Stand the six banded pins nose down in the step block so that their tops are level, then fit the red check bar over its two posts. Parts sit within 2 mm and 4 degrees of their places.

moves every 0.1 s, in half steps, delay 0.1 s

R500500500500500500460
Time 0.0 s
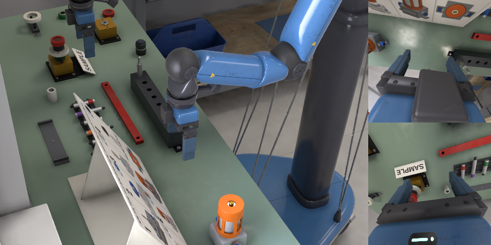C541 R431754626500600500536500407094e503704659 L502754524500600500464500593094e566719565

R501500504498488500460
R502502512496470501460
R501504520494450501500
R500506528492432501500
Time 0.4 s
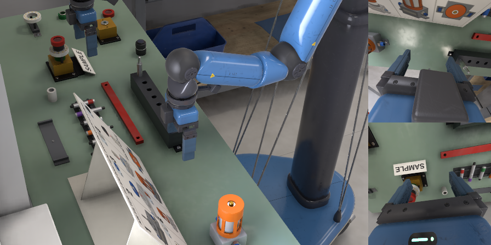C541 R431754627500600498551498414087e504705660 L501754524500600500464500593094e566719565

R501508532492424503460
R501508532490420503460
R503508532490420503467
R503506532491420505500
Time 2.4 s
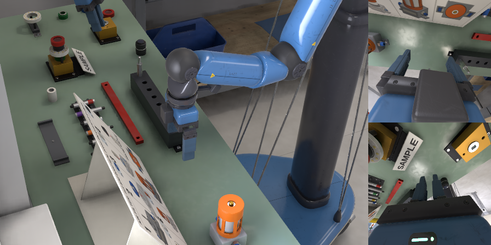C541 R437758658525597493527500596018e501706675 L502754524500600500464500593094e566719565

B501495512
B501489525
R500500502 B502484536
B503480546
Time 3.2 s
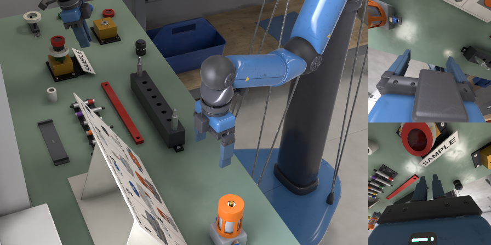C541 R429758630526597500501500600018e487706663 L526754517500600500441500581094e578719573

B506468576
B506468575
B505469573
B504471569
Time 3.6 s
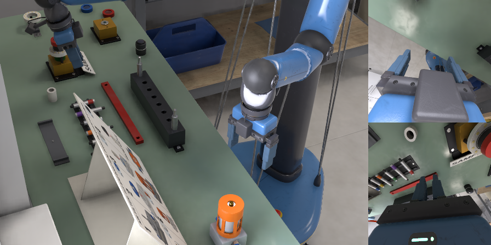C541 R428758604525597506479500598018e477706649 L548754516500600500424500565094e586719583

B504473563
B503477555
B503481545
B502486534
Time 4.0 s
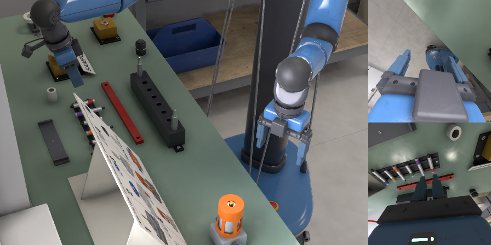C541 R431758585524597510462500593018e472706638 L564754519500600500414500551094e591719591

B501490522
B500496510
hold
hold
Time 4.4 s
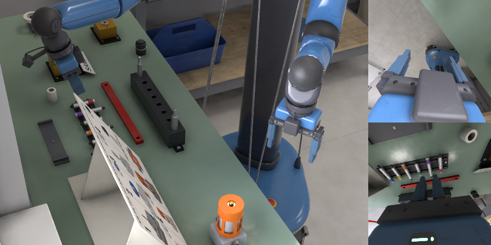C541 R432758581523597511458500591018e471706635 L568754520500600500412500548094e592719593

hold
hold
hold
R505518505
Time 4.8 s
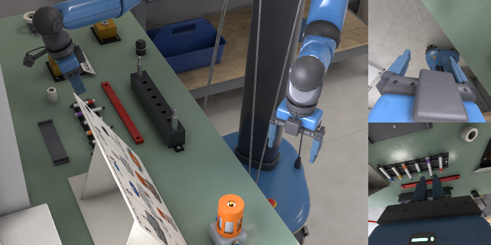C541 R433758581523597511458500591018e471706635 L568754520500600500412500548094e592719593

R509536509
R514548512
R512552510
R505548505
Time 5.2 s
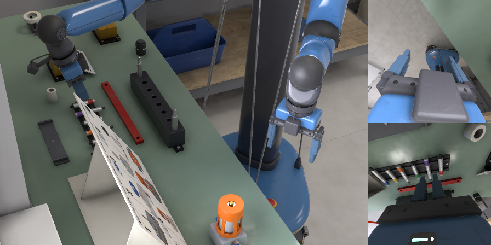C541 R435766583523597511458500591018e472708637 L568754520500600500412500548094e592719593

R498536500
R496520499
hold
hold
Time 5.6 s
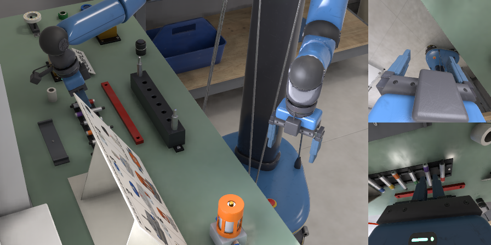C541 R434773583524597511458500591018e473708637 L568754520500600500412500548094e592719593

hold
hold
hold
R499502496
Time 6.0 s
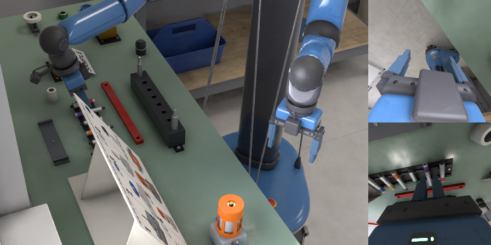C541 R435773583523597511458500591018e473708637 L568754520500600500412500548094e592719593

R499506492
R495510491
R491516493500502500500
R487522494
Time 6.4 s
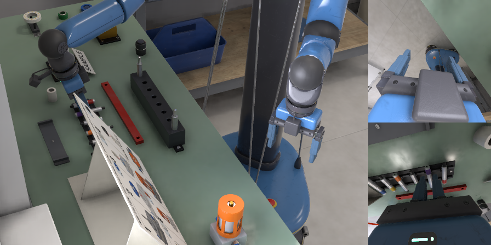C541 R434775581523597511459500591018e472707636 L568754520500600500412500548094e592719593

R487526494500500500500
R489520496
R496512499
R498504500
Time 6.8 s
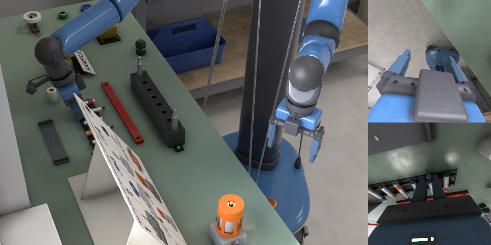C541 R431780580524596511459500591018e468703633 L568754520500600500412500548094e592719593

R500504500
hold
hold
R500504500500500500482
hold
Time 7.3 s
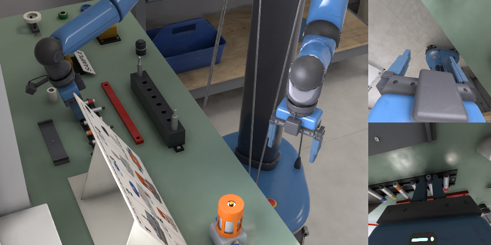C541 R431780580524596511459500591018e468703632 L568754520500600500412500548094e592719593

hold
hold
hold
hold
hold
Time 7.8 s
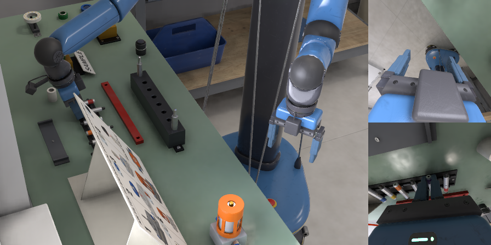C541 R431780580524597511459500591011e468703632 L568754520500600500412500548094e592719593

hold
R500486500
R502466502
R507448505499500506500
R516438510496500515500
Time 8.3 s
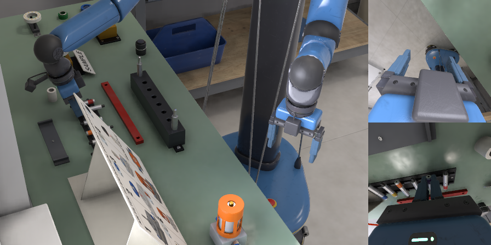C541 R431776580523597511459500591011e469704633 L568754520500600500412500548094e592719593

R527440516496500525500
R536444523494502531500
R542448526492502540500
R546452528489500552500
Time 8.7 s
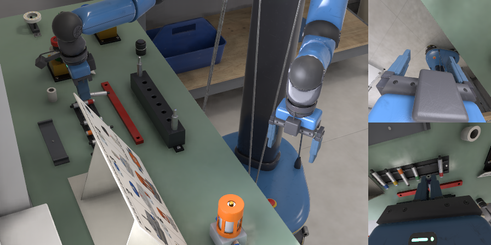C541 R436763583506600507460496592011e481714643 L568754520500600500412500548094e592719593

R553454531487500563500
R556448538480500570500
R562440548475500574500
R567442555471496575500
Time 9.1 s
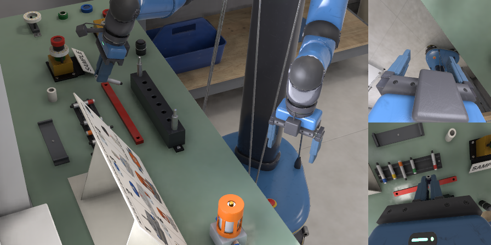C541 R449751592455589494465489593011e505725670 L568754520500600500412500548094e592719593

R571450554466490572500
R571460546461482564500
R568472535461474554500
R556494526468472543500
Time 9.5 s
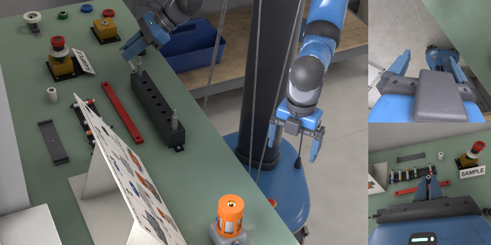C541 R463741602422556473463493593011e507724696 L568754520500600500412500548094e592719593

R544516522474476532500
R530536514483484521500
R519546507492490511500
R508544503
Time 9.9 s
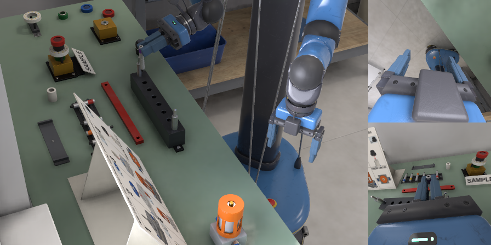C541 R473744607418528451449499586011e497719711 L568754520500600500412500548094e592719593

R502536502498498500500
R500520500
hold
hold
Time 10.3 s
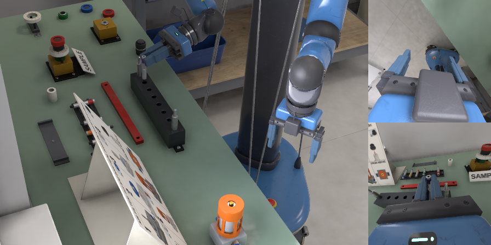C541 R474751607418526449447500585011e496719711 L568754520500600500412500548094e592719593

hold
hold
R502500502
R503504504502498500500
R501508504
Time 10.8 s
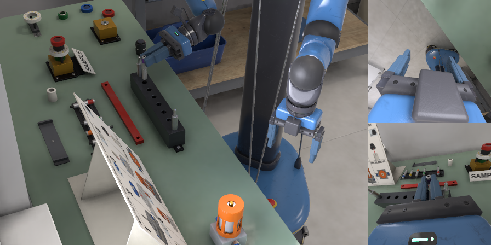C541 R474752607418526449447500585011e496719711 L568754520500600500412500548094e592719593

R500510502
R500510500
R500510500
R500510500
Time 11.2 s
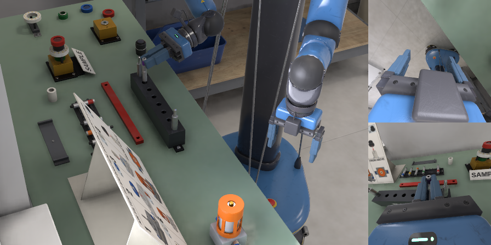C541 R474754607419527448446499584011e496719711 L568754520500600500412500548094e592719593

R500510500
R500510500
R500510502
R502510502
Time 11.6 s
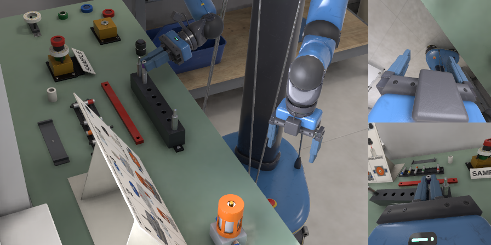C541 R474756607419526448446499584011e496719710 L568754520500600500412500548094e592719593

R502508500
R502508500
R500506500
R500506500
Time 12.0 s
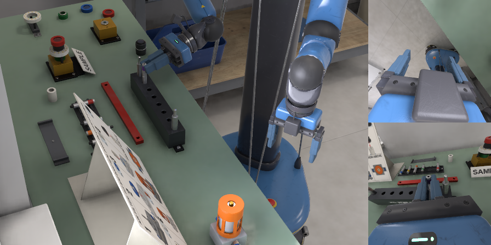C541 R474758607419526448446499584011e497720710 L568754520500600500412500548094e592719593

R502506502
R502506500
R502508500
R502506502
